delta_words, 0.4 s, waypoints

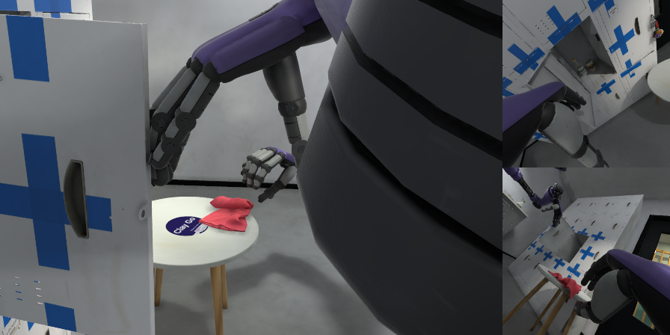R 64 578 1393, -58 57 -58, -41 -82 -40, 49, tips 26 45 217, 37 120 219, 7 120 219, -22 121 213, -48 124 191. L -8 195 559, 0 100 0, 100 0 5, 168, tips 26 18 216, 37 -182 218, 7 -183 219, -22 -184 213, -49 -181 180. Camera 1010, 2 33 94, 100 -6 0

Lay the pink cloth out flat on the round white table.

R left 3 down 4 near 4 tipnear 5 cw 4 tipright 3 open 1t500500500i500501500m501500500r500499500l500499500 L right 0
